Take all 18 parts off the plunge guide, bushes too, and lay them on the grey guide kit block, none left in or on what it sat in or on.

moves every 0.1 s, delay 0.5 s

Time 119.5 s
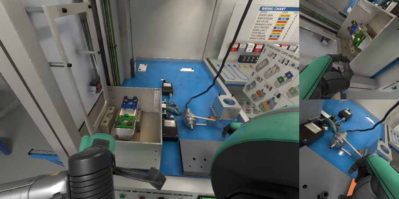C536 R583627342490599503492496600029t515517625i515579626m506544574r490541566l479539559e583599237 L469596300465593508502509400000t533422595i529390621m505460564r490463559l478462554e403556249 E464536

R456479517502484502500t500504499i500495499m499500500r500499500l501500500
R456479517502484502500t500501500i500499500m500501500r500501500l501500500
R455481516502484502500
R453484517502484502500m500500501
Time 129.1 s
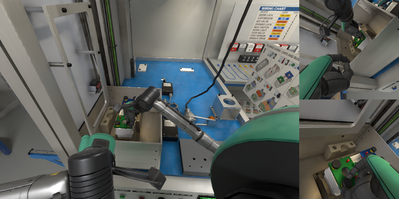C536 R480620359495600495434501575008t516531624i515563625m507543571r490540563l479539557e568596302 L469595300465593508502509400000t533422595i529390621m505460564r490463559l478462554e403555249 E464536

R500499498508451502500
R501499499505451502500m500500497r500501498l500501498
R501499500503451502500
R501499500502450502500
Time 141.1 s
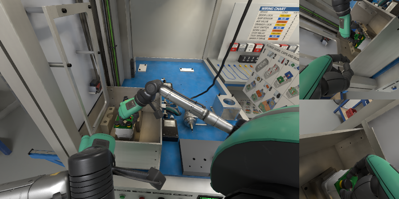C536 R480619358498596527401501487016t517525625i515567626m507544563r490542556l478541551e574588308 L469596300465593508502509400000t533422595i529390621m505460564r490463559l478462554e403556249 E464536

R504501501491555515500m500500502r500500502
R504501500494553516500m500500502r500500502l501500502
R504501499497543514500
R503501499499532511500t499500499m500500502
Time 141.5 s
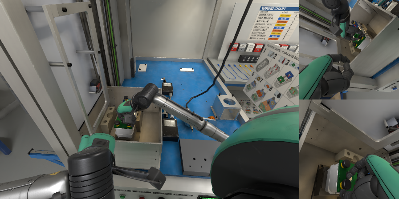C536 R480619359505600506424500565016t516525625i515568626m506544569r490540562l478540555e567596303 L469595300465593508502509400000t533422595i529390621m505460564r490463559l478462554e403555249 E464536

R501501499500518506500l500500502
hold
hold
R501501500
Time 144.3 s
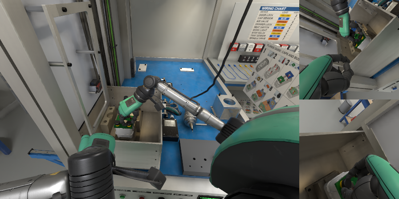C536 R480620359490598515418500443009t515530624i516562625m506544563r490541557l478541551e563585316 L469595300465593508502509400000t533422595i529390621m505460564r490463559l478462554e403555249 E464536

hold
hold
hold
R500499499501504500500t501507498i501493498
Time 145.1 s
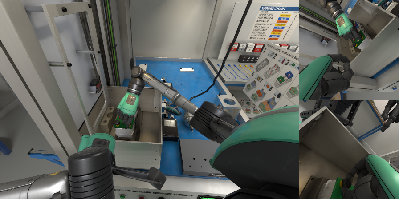C536 R480620358478598504479499402009t515530624i516562625m506545562r490542556l478541551e548579322 L469595300465593508502509400000t533422595i529390621m505460564r490463559l478462554e403555249 E464536

R500500498503553504500t501499500
R499499499502557502500
R497498499500557501500
R496498500496556500500e510510485
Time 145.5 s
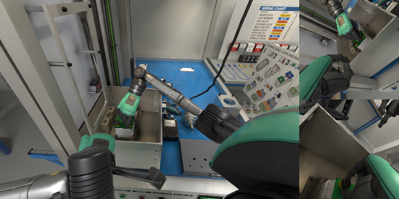C537 R480619358479597510457500410012t515528624i516564626m506545562r490542556l478541551e558582319 L469595300465593508502509400000t533422595i529390621m505460564r490463559l478462554e403555249 E464536

R496498502491556501500e495516487
R497499503489556503500i500501500m500499502r500499501l500499501e486519488
R499499503488556506500i499501500m500499505r500500503l500500503
R501499503488555509500m500499506r500499504l500499503
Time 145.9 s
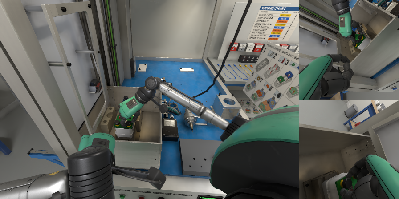C536 R480619358492596527406502467014t515527624i516566625m506545562r490542556l478541551e574586310 L469595300465593508502509400000t533422595i529390621m505460564r490463559l478462554e403555249 E464536

R503500503489555512500i499501500m500500506r500499507l501498506
R504499502491555515500m500500502
R504500500493553517500m500500502r500499505l500500503
R503500499497544515500m500500502r500500502l500500502
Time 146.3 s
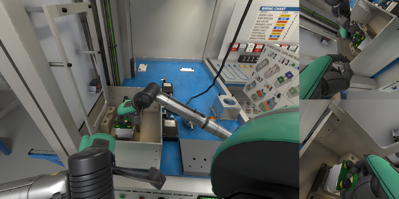C536 R480620358507599512412501547014t515527624i516566625m506545563r490542557l478541552e569594305 L469596300465593508502509400000t533422595i529390621m505460564r490463559l478462554e403555249 E464536

R502501499500532511500r500500502
R501501499500517506500m500500502l501500501
R500500499500506502500m500500502
R500500500m500500502
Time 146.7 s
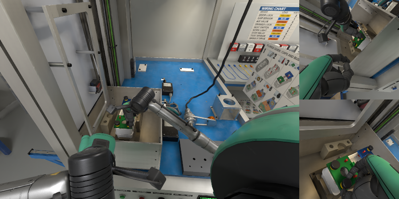C536 R480619359488599497474500596014t515527624i515567625m507544569r490541564l479539558e560603295 L469596300465593508502509400000t533422595i529390621m505460564r490463559l478462554e403555249 E464536

Rm500500502
hold
hold
R500499500500499499500t500504500i500496500
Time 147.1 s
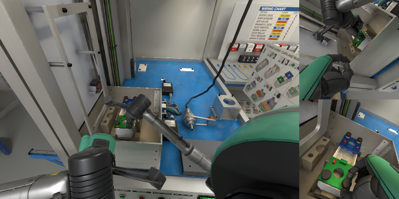C536 R481619359474596503513501599014t515526624i515568625m507544572r490540566l479539559e556607290 L469596300465593508502509400000t533422595i529390621m505460564r490463559l478462554e403555249 E464536

R500498500501498499500
R500499500501496499500t500504500i500496500
R500499500500493499500t499499500i500496500
R500499501500484497500t500502499i500498499
R499500501500474494500t500509498i501493498m500500499r500500498l500500499
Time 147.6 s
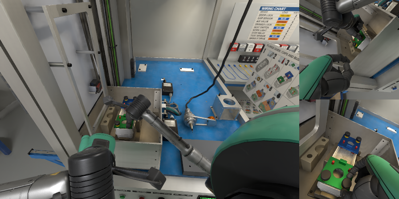C536 R481620359474597503513500599014t515527624i515567625m507544574r490540566l479539559e556607290 L469596300465593508502509400000t533422595i529390621m505460564r490463559l478462554e403555249 E464536

R498500501501464492500t501515496i502487496m500500497r500500497l500500497
R497499501503456491500t501515496i503486496l501500497
R497499500505452491500i503485496m500500497r500500497
R497499499507452492500t501515496m500500497r500500497l501501498
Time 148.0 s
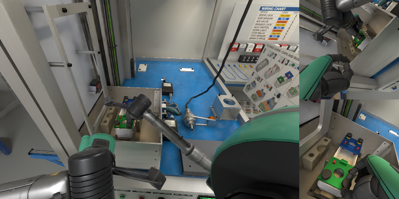C536 R481619359477597500499499600011t515528624i515564625m507544574r490540566l479539559e559606292 L469596300465593508502509400000t533422595i529390621m505460564r490463559l478462554e403555249 E464536

R498500499508452494500m500500497l500500498
R498500498508452495500i501486495m500500497r500500497l500500498
R499500497510452497500m500500497l500500498
R500500497510452499500m500500497r500501497l500501498
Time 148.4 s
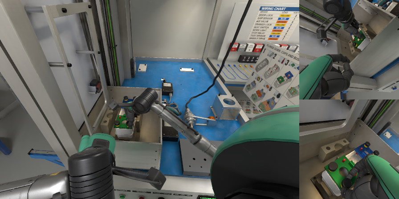C536 R480619359491599494449500586008t515530624i516563625m507544571r490540563l479539557e567598300 L469596300465593508502509400000t533422595i529390621m505460564r490463559l478462554e403555249 E464536

R501500498509451500500e493492511
R501501498508451501500m500500497r500501498l500501498
R501501499505451502500
R501501500503451502500
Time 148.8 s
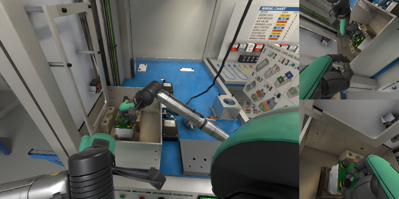C536 R480619359502600507402501521008t515530624i515562625m507544567r490540560l479540554e570590308 L469596300465593508502509400000t533422595i529390621m505460564r490463559l478462554e403555249 E464536

R501500500501450502500m500501499r500501499l500501499
R501500501501452502500
R500500501501460502500
R500500500501470501500i502487496r499501499
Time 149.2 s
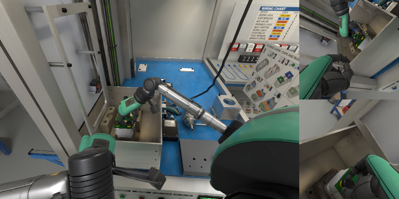C536 R480619358494598516409501459008t515530624i515562625m507544564r490541557l478541552e565586314 L469596300465593508502509400000t533422595i529390621m505460564r490463559l478462554e403555249 E464536

R500500500501483500500
hold
R500500499500499500500e501497502
R500500499500500500500
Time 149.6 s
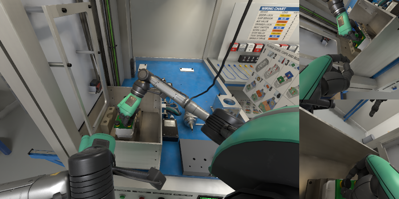C536 R480619358481598509458500409009t516530624i515562625m507545562r490542556l478542551e552581321 L469596300465593508502509400000t533422595i529390621m505460564r490463559l478462554e403555249 E464536

hold
R500500499500501500500t501512496i502490497
R499499499500504500500t500504499i500497499
R499498498501509501500t500499500i500501500
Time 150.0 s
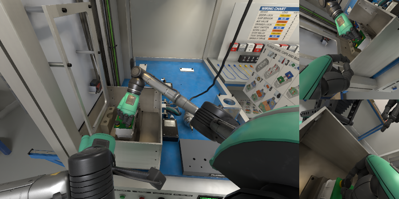C536 R480619358479598505479500402009t516530624i515562625m507545562r489543556l478542550e548579323 L469596300465593508502509400000t533422595i529390621m505460564r490463559l478462554e403555249 E464536

R500498498501520503500t500499500i500502500
R500499498502533504500t500499500i500503500
R500500498503545503500t500499500i500503500
R500500498503553503500
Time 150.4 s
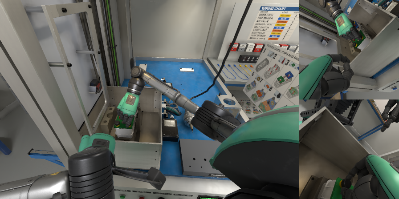C536 R480619358479598505478500403009t516529624i516562625m507545562r489543556l478542550e549579323 L469596300465593508502509400000t533422595i529390621m505460564r490463559l478462554e403555249 E464536

R499499499502555503500
R498499499501555501500m500499502r500499502l500499501
R497499500496555500500m500499505r500499504l500498504e512509486
R497499502492555501500i500501501m499499506l501497504
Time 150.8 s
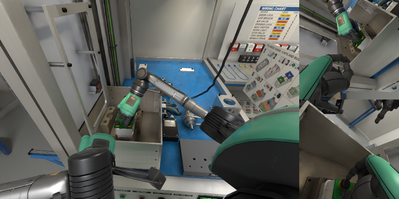C536 R480619358480597516443501418014t515526625i515565625m507545562r489543556l478542550e563584316 L469596300465593508502509400000t533422595i529390621m505460564r490463559l478462554e403555249 E464536

R498499504489556503500m499500506r500499506l501499505
R499499504488556506500i500501500m500500503l501500503e480522488
R501499503488555509500m500500502r500499505l501500502e478524484
R503499503489555512500t499500500m500500502r500500502l500500502
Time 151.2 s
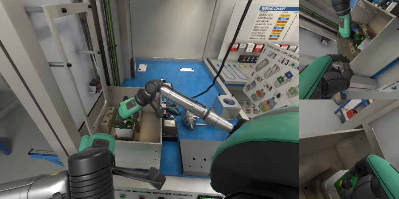C536 R480619358498596527401502485014t516526625i515566625m507544564r490542557l478541551e574587309 L469595300465593508502509400000t533422595i529390621m505460564r490463559l478462554e403555249 E464536

R504499502491554515500m500500502r500500502
R504501500493553517500m500500502l500500502
R504501499496545515500m500500502
R503501499499533511500m500500502
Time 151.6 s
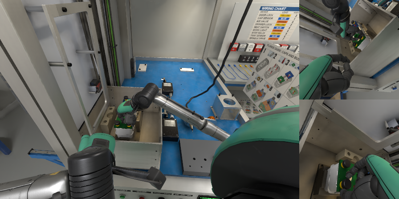C536 R480619358505600507422500563015t516526625i516568626m506544570r490541563l478540557e568596303 L469595300465593508502509400000t533422595i529390621m505460564r490463559l478462554e403555249 E464536

R501501499500519506500m500500502
hold
R500500500
hold
